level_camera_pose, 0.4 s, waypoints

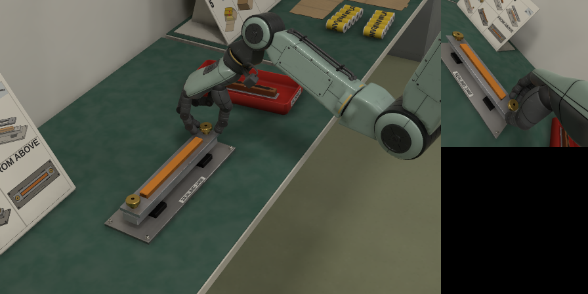R -60 814 1141, 0 100 0, -98 0 18, 34, tips 19 30 148, 31 83 150, 8 83 149, -13 48 79. Camera 1737, -2 61 79, 100 4 0
R485704535500600500402500518034t500500500i500500500m500500500r500500500

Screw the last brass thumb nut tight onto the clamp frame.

R485703535500600500400500503036t500499500i500499500m500501500
